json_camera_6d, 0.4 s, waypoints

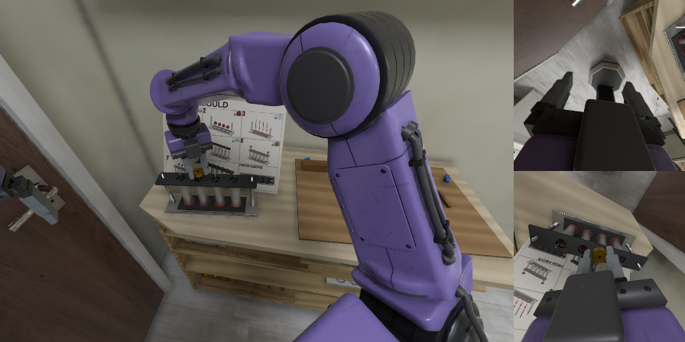R -156 -1 565, 1 73 69, -90 30 -30, 27. L -412 98 362, 0 73 69, 83 -38 41, 94. Base. Head -34 43. Camera 1426, 0 -73 -69
{"right": {"position": [-0.156, -0.001, 0.565], "rotation": [0.426, 0.619, -0.660, -0.905, 0.300, -0.303], "gripper": 0.027}, "left": {"position": [-0.412, 0.098, 0.362], "rotation": [-0.561, -0.570, 0.601, 0.828, -0.384, 0.408], "gripper": 0.094}, "base": [0.000, 0.000, 0.000], "head": [-0.595, 0.757]}

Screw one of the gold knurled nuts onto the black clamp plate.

{"right": {"position": [-0.263, -0.025, 0.590], "rotation": [0.646, 0.523, -0.556, -0.763, 0.446, -0.467], "gripper": 0.000}, "left": {"position": [-0.412, 0.098, 0.362], "rotation": [-0.560, -0.569, 0.602, 0.828, -0.385, 0.407], "gripper": 0.094}, "base": [0.000, 0.000, 0.000], "head": [-0.594, 0.757]}
